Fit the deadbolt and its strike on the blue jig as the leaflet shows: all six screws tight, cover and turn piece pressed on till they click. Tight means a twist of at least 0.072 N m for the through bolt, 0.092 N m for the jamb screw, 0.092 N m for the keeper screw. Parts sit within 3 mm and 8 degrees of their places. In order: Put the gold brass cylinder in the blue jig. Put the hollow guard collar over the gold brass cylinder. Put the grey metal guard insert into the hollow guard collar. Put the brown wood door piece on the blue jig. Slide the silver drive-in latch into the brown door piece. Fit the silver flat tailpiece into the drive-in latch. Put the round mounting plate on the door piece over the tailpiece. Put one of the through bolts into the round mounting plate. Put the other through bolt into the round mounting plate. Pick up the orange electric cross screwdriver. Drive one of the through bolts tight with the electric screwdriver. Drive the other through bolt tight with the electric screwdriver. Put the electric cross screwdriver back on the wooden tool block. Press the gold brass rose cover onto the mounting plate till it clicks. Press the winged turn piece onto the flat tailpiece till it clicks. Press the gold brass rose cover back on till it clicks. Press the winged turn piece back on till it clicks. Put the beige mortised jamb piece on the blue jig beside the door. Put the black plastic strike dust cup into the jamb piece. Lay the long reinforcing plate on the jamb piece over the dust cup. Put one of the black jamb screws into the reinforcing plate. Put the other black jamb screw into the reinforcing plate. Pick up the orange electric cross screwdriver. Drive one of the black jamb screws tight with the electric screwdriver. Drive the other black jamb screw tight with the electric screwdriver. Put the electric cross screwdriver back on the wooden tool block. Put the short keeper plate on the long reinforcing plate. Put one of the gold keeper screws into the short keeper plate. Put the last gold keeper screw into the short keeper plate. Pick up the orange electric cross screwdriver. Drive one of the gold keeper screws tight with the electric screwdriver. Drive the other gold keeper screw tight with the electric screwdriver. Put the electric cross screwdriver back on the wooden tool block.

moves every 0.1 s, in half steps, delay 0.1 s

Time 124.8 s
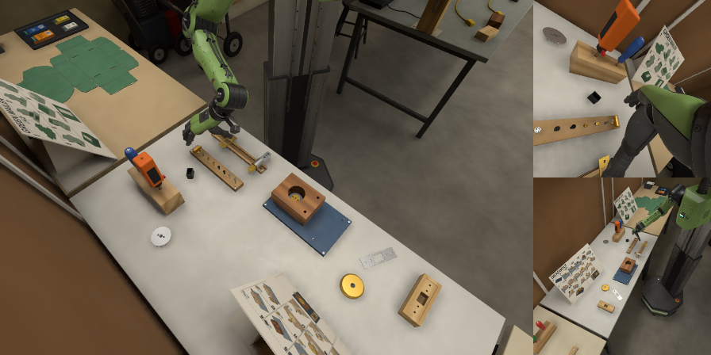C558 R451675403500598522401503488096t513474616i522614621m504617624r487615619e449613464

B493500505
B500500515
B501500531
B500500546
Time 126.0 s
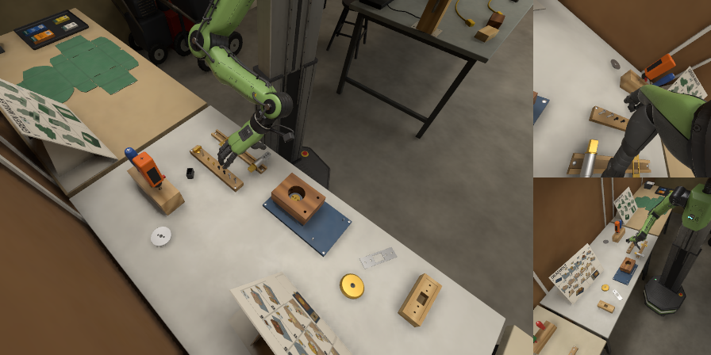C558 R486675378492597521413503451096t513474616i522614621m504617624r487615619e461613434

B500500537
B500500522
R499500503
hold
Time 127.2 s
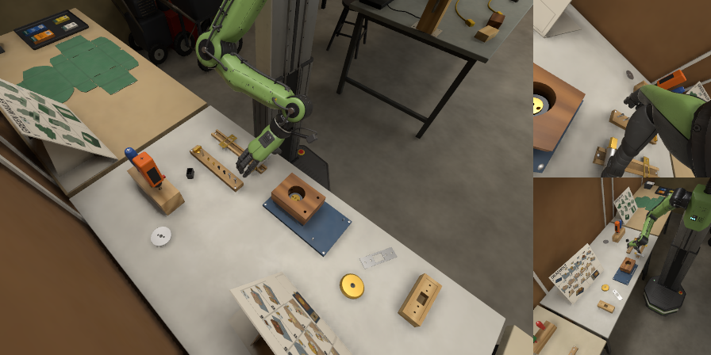C558 R497675373490598520419503441096t514477618i521612622m504608625r487611620e466613425

Rt501509504m502458456r503448448
Rr502480455
hold
Rm501499494r500500493
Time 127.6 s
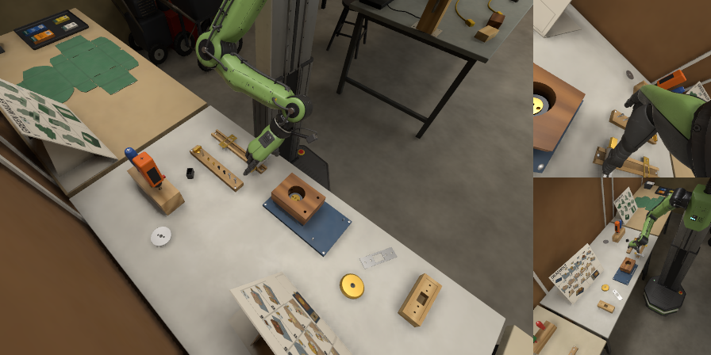C558 R498675373490598520419503441072t515488623i516606624m506544580r490540570e466613425

Rt500507502i499498501m500500495
R501500502500498500500t500515502i499490502
R501502502499494498500t500515501i499488502
R499502503501488497500t500510500i500489500
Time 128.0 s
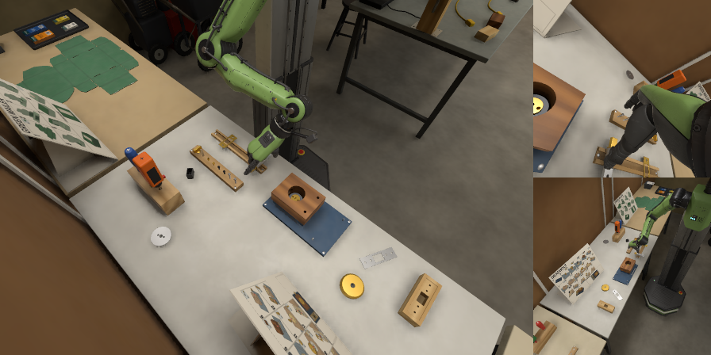C558 R498675373490598520419503441062t515495625i515601625m506543575r490540566e466613425

R495504504501484497500t500508499
R495504504501478496500t500511500
R495504504501474496500t500512500i500493499
R495504506503470495500t500504500i500489500
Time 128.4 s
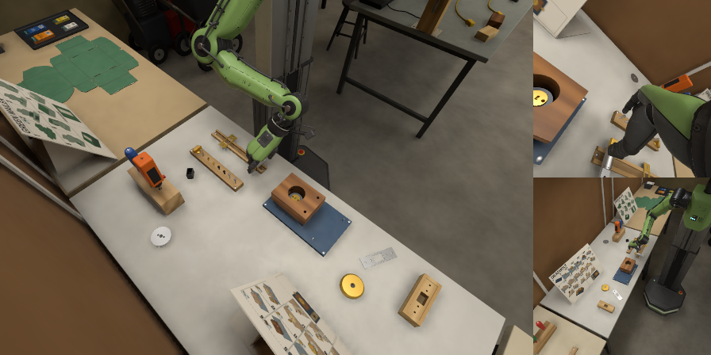C558 R497676374489598519428506430040t515511625i515589625m506543574r490540566e461609427

R495506506503468495500t500502500i500488500
R495506506503466495500t500502500i500495500
R495506506503464495500t500502500i500497500
R495504506503464497500t500498500i500499500
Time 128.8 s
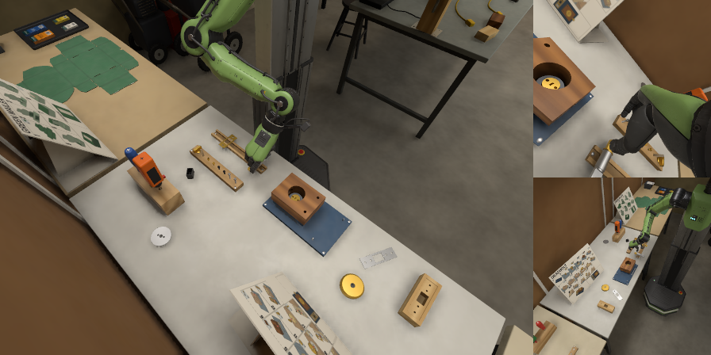C558 R496677375488598518444509418030t515515625i515578625m506543574r490540566e457605428

R494506506503466497500t501504499i501492499m500500499r500500499
R496506508503466497500t500502500i500499500m501500500r500501500
R496506508503464495500r500500501
R496506508503464495500m500500501r500500501
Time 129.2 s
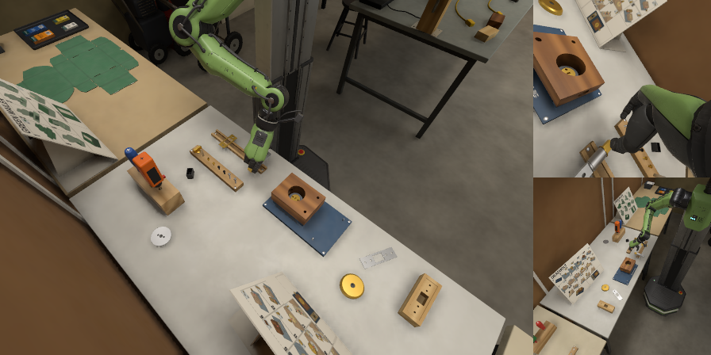C558 R494678376486598517467512406025t515518624i516573625m506543574r490540565e451598428

R496508508503466497500
R496510508503466497500
R496510508503464497500
R496510508503464497500
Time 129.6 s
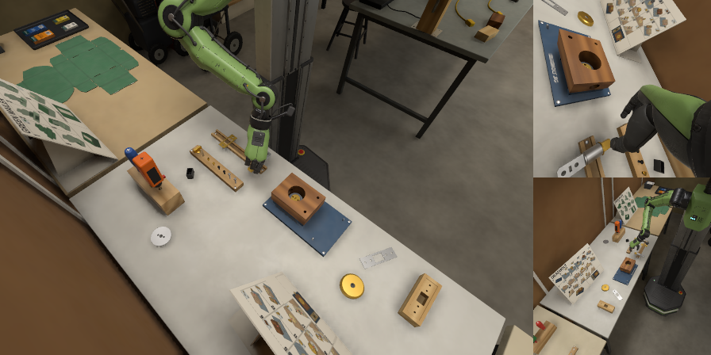C558 R493680378484598515496515401027t515517625i515576625m506543575r490540566e446590426

R496508508503466495500
R497510509503466495500
R495512510503466495500
R495512510504466492500
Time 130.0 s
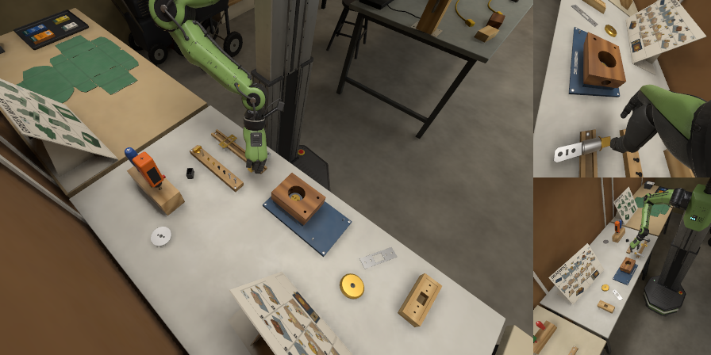C558 R492682379483598514518517403027t515517625i515576625m506543575r490540566e443585424

R493510511504466492500
R493512511501466491500
R490512509501466491500
R488512510501466489500
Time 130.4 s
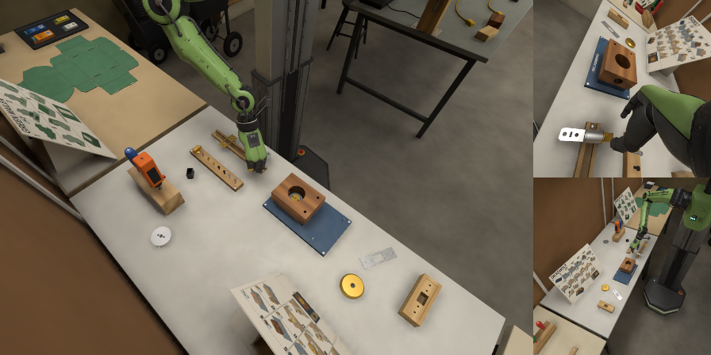C558 R491685381486598512545517412027t515517625i515576625m506543575r490540566e441580421

R489512512500468487500
R489512512500470485500
R488510510498472486500
R490510509496478489500
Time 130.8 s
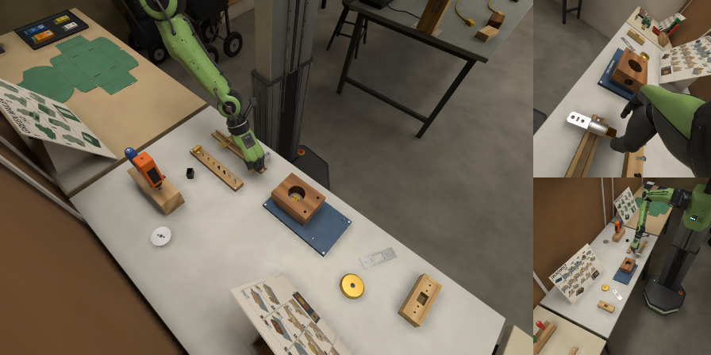C558 R489687383491599509563513424027t515517625i515576625m506543575r490540566e441578421

R492510509496484489500
R493514504495492491500
R494520502492498494500
R497524503492500496500
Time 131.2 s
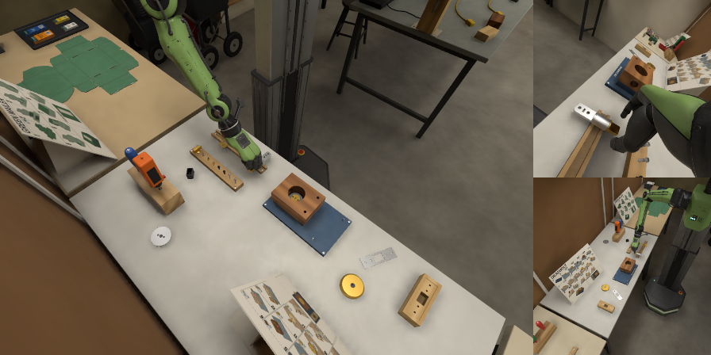C558 R487689384498600505573505432027t515517625i515576625m506543575r490540566e441579424

R501524504493502498500
R503516503496502499500
hold
hold
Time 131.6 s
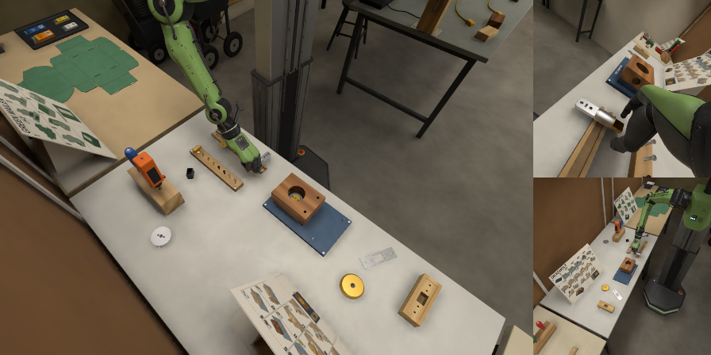C558 R487694385500600500572500431027t515517625i515576625m506543575r490540566e442585430

hold
hold
hold
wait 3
R504502499498500501500
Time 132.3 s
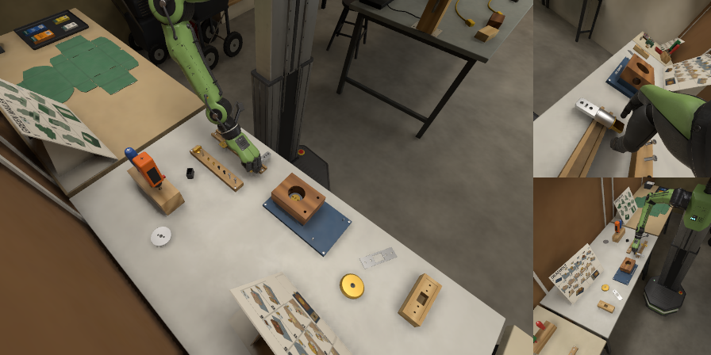C558 R487694385500600500572500431027t515517625i515576625m506543575r490540566e442585430

R507502496
R507502496498500501500
R504500499
hold
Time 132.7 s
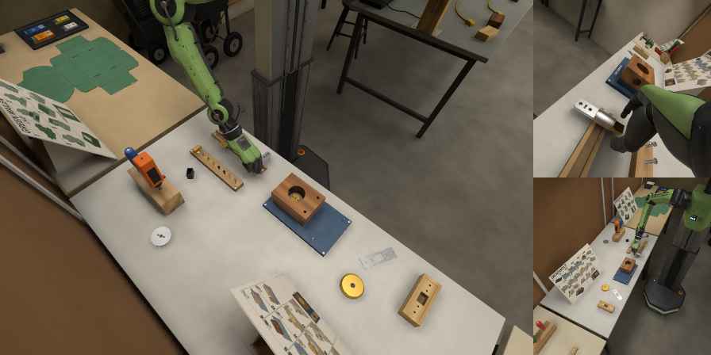C558 R488694384500600499572499431027t515517625i515576625m506543575r490540566e443586430

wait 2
R500508500e500508500
R500516500e500518500
R502520499e500520500
hold
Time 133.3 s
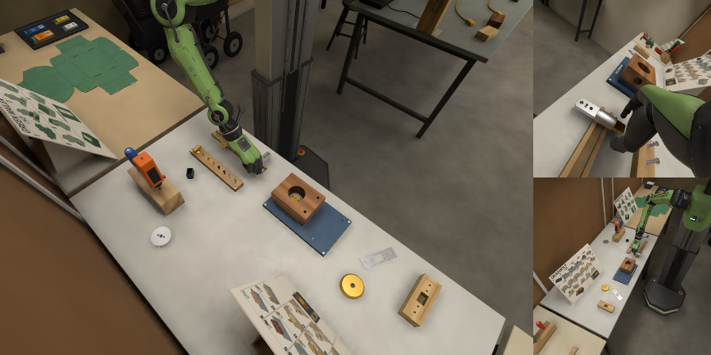C558 R488696384500600499572499431027t515517625i515576625m506543575r490540566e443589430

hold
hold
hold
hold
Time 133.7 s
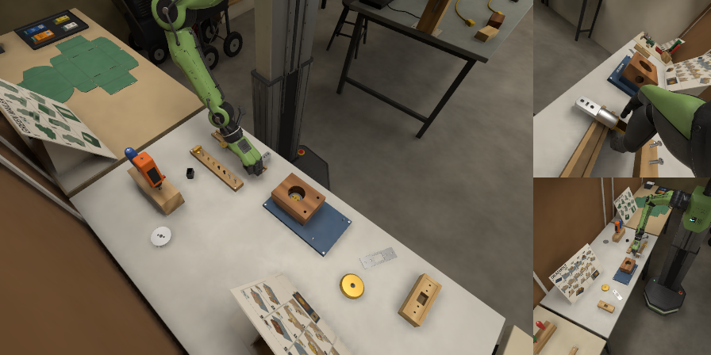C558 R488697384500600499572499431027t515517625i515576625m506543575r490540566e443589430

hold
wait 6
R500496500
R500492500e501494502
hold
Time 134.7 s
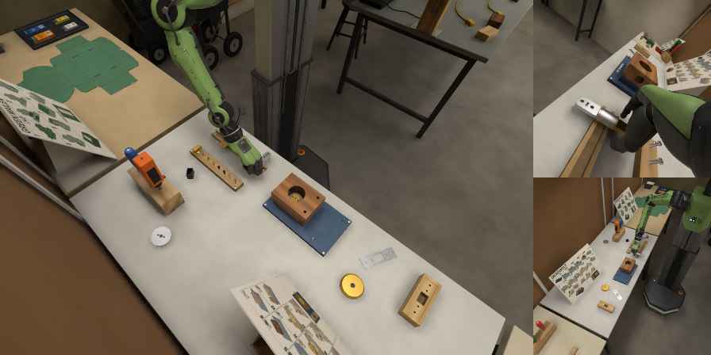C558 R488697384500600499572500431027t515517625i515576625m506543575r490540566e443589430

hold
hold
hold
R500500500t500507500i500494500
Rt500513500i500488500
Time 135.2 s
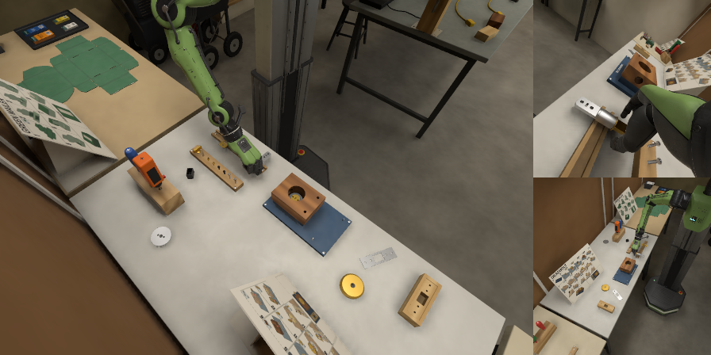C558 R488696384500600499572499431027t515518625i515576625m506543575r490540566e443588430

Rt500513500i500488500
Rt500506500i500493500
Rt501511497i501489497m500500498r500500498
Rt500504500i500496500m500501500r500500499
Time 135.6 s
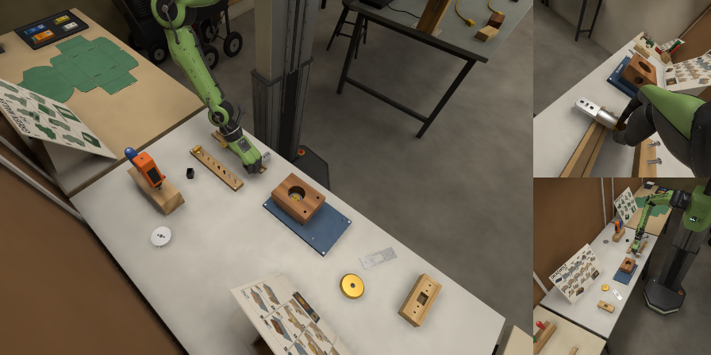C558 R488696384500600499572499431008t515530625i515564626m506543575r490540566e443588430

Rt501510497i502490497m500500499
Rt502522492i504477491m500500497r500501498
Rt504531485i506469484r500500497
Rt503528488i505473487m500500497r500500497
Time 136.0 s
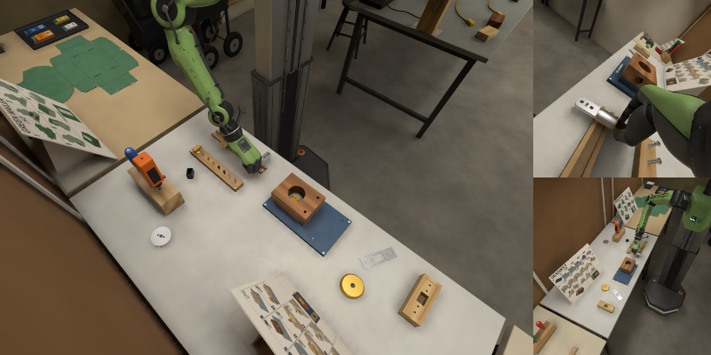C558 R488696384500600499572499431004t515533624i516561625m506544571r490541563e443588430

Ri505473488m500500497r500500497
Rm500500497r500500497
Rt502526490i504474489m500500497
Rt502523491i504476490m500500497r500501497
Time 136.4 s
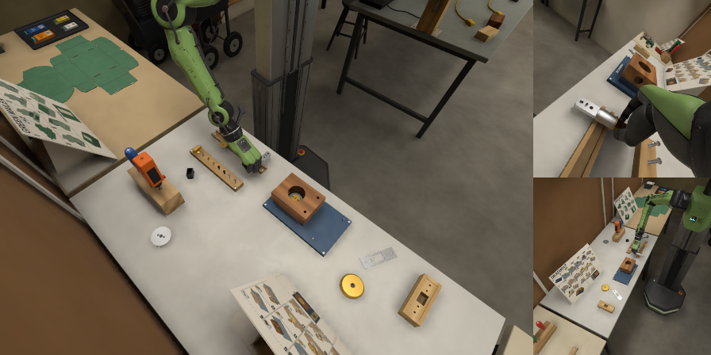C558 R488696384500600499572499431004t515533624i516561625m506544568r490541560e443588430

Rt502521492i503478491m500500497
Rt503520493i504480492m500500497r500501497
Rt502518494i503481493m500500497r500501498
Rt502517494i503482493m500501498
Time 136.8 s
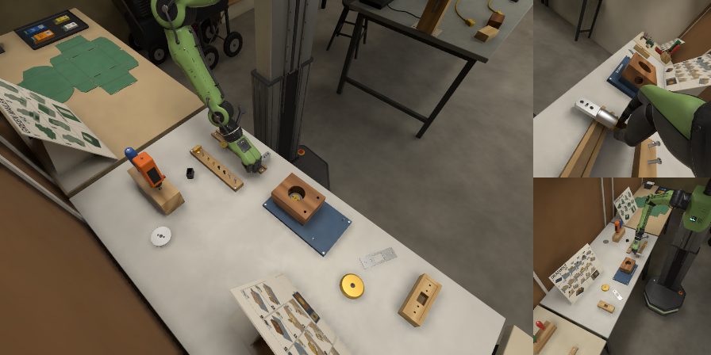C558 R488696384500600499572499431004t515533624i516561625m506544564r490542557e443588430

Rr500501499
Rt502518494
Rt502520493i503480492
Rt502522492i504479491
hold
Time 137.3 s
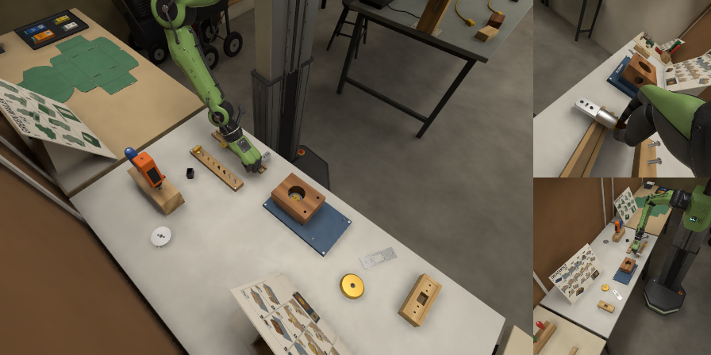C558 R488696384500600499572499431005t515533624i515561625m507545563r490543556e443588430

hold
Rt502523491i503478491
Rt503523491
hold
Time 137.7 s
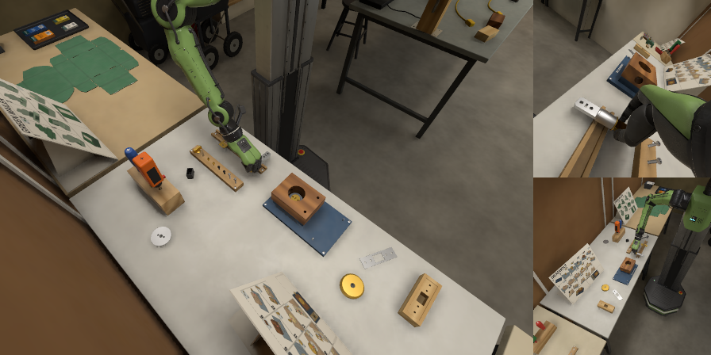C558 R488696384500600499572499431005t515533624i515560625m507545563r490543556e443588430

hold
R500492500e500492500
R500484500e500484500
R500484500
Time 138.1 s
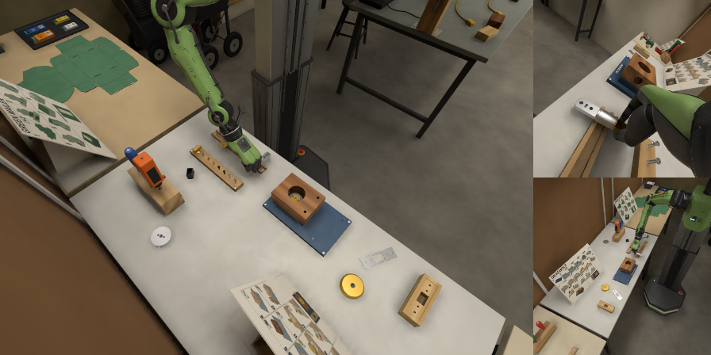C558 R488695384500600499572499431005t515533624i515561625m507545563r490543556e443587430

Rt502522492
hold
hold
Rt503521493i504479492
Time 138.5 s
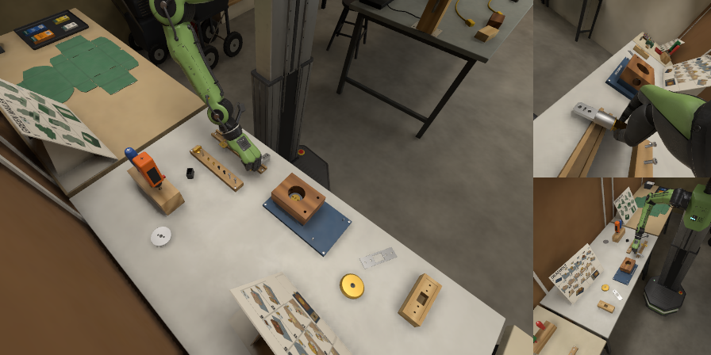C558 R488694384500600499572500431005t515533624i515561625m507545563r490543556e443586430

hold
hold
Rt503519493i502480492
Rt503518494i501482493
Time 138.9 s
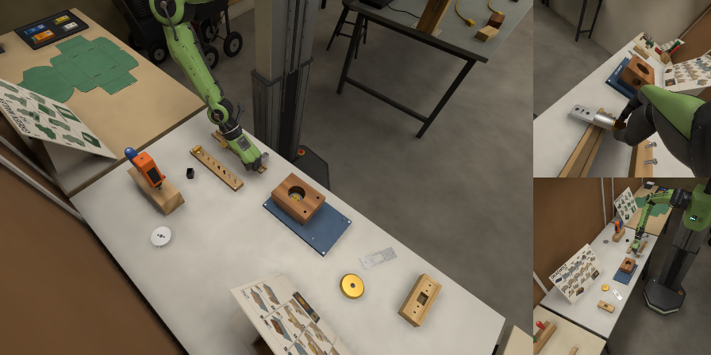C558 R488694384500600499573500431005t515533624i517561625m506545563r490543556e443586430

hold
Rt502517494i502483494
hold
hold
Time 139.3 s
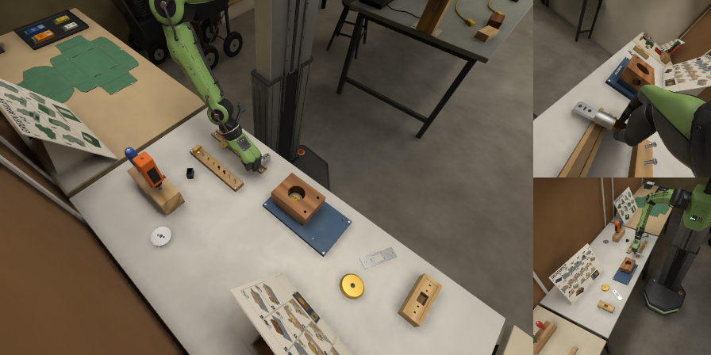C558 R488694384500600499573500431005t515533624i515561625m506545563r490543556e443586430

hold
hold
R501504502
R501512502e501514504
R501516502
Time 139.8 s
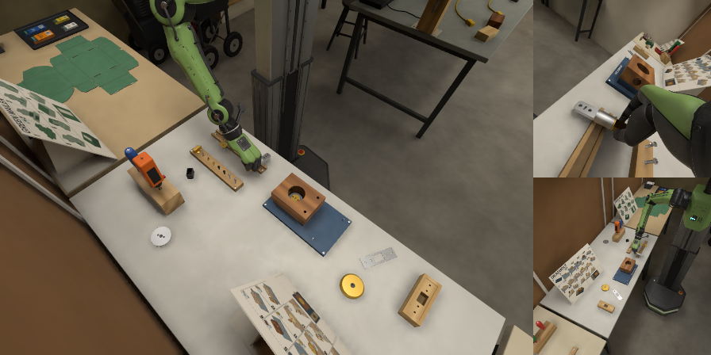C558 R488695384500600499572499431005t515533624i515561625m506545563r490543556e443586430

R502510499e499512498
hold
R499500498500498500500
R500500500
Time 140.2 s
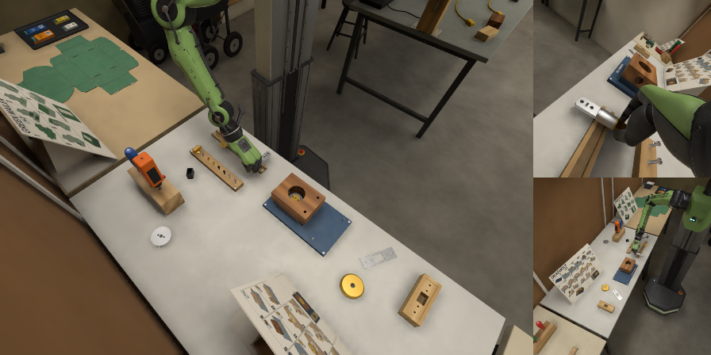C558 R488696384500600499573499431005t515533624i515561625m506545563r490543556e443588430

hold
Rt502514496i502486495
Rt501505499i501495499
Rt500499500i500501500
Rt500498500i500502500
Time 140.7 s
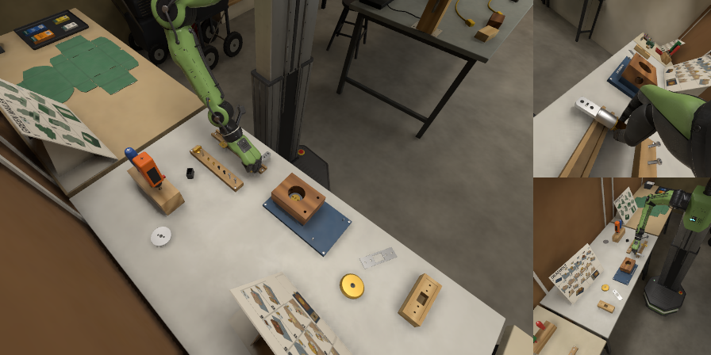C558 R488696384500600499573499432006t515532624i515561626m506545563r490543556e443588430

Rt500497500i499503500
Rt500496500i499504500
Rt500489500i500511500m500498503r500498504
Rt500490500i500510500m500499507r500499505
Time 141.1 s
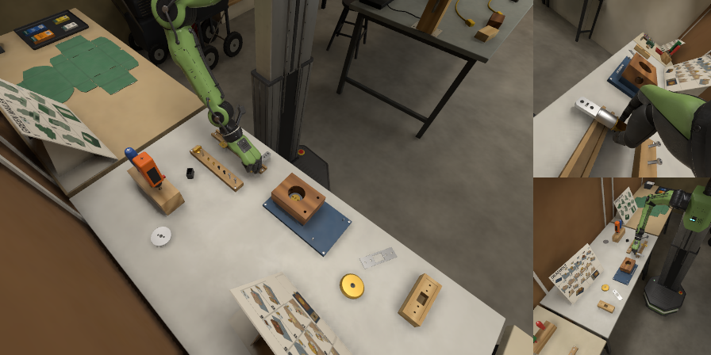C558 R488697384500600499573499431013t515528624i515566626m506545563r490543556e443589430

Rm500499507r500499505
Rm500500506r500499506
Rm500500505r500499505
Rr500499504
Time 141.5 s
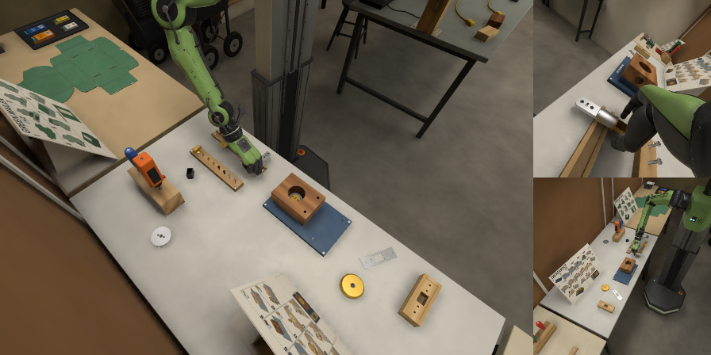C558 R488697384500600499573499431025t515519624i515575626m507543572r490540564e443589430

hold
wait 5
R504500507
R511500515
R519500521
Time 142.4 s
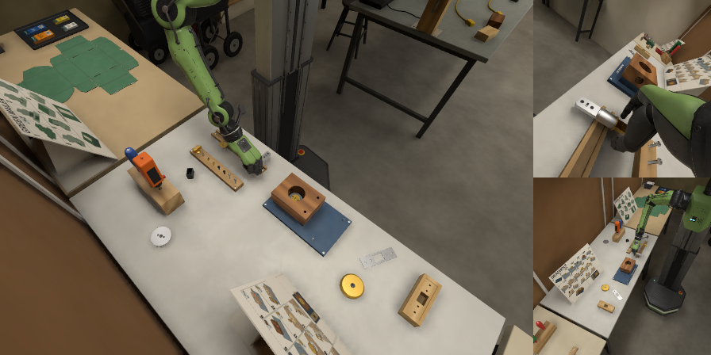C558 R489697385500600499573499431025t515519624i515575626m507543574r490540566e443589432

R522498522
R519498521502502499500
R516498518
R510500512
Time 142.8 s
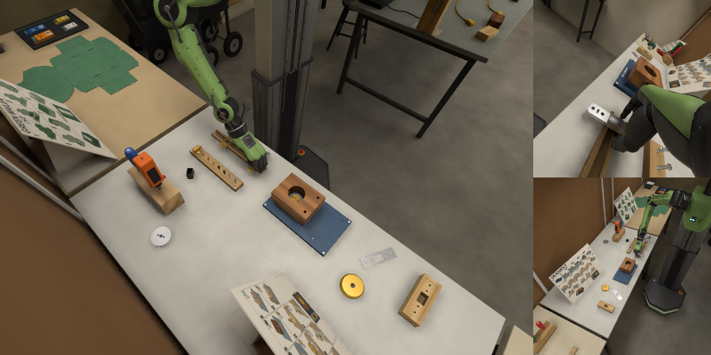C558 R493696389500600499573499431025t515519624i515575626m507543574r490540566e443590434

hold
hold
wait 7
R502500499
R504500499498500501500
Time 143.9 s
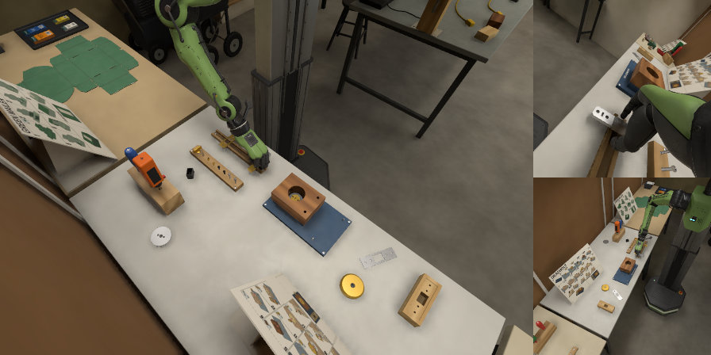C558 R494696390500600499572499431025t515519624i515575626m507543574r490540566e443590436

hold
R503500501
hold
hold
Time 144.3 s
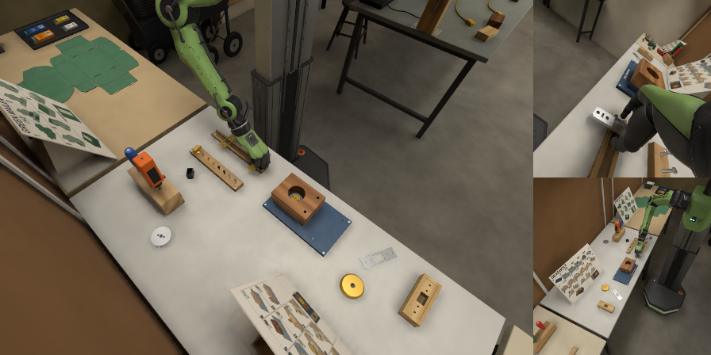C558 R494697390500600499572499431025t515519624i515575626m507543574r490540566e444591436

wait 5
Rt500504500i500496500
Rt500512500i500488500
Rt501508499i501491499
Rt500501500i500497500
Rt500501499i500497499
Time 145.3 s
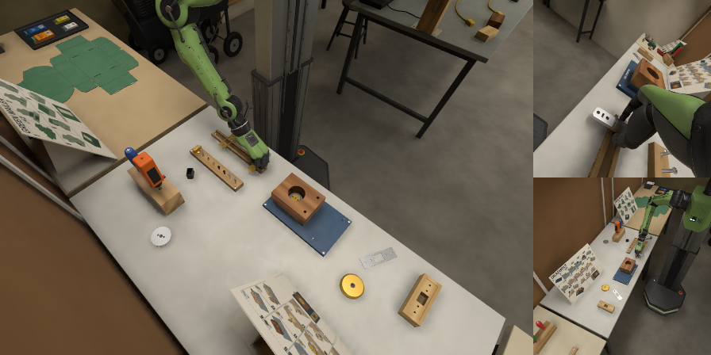C558 R494697390500600499572499431012t515527624i516565625m507543574r490540566e444591436

Rt501515496i502484495m500500498r500500498
Rt503529490i505471489m500500497r500500497
Rt504534486i506468485m500500497r500500497
Rm500500497r500500497
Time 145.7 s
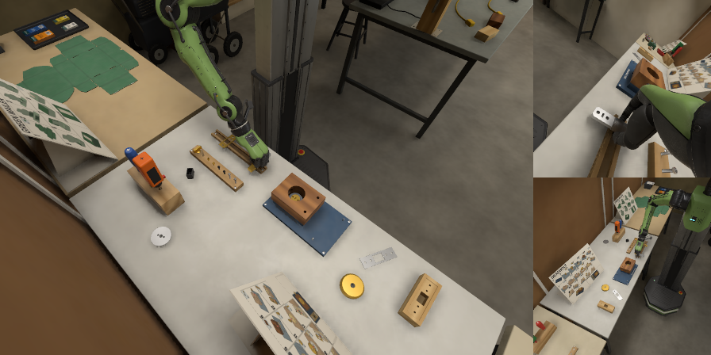C558 R494697390500600499572499431009t515529624i515562625m507543572r490540564e444591436

Ri506469485m500500497r500500497
Rt503531487i506470486m500500497r500500497
Rt503528489i505473488m500500497r500501497
Rt502526491i504475490m500500497r500501497
